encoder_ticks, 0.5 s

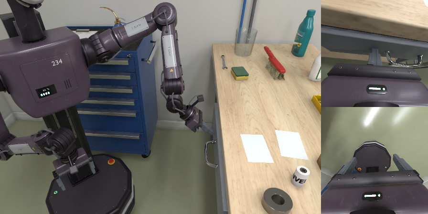R joints -9 7 -34 126 2 -115 33, 318 -61 17, 0 0 -100, 0 -100 0, 110. L joints -45 122 3 115 -29 -46 -7, 497 483 68, 59 49 -64, 70 -71 10, 0. Torso joints 598. Camera 954 -95 737, -66 46 -59, 60 80 -5
1947,2130,1662,3483,2072,743,2419,110,1541,3432,2087,3353,1714,1525,1973,0,598

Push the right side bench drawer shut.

1946,2130,1662,3483,2072,742,2419,110,1451,3467,2084,3264,1858,1476,1944,0,598
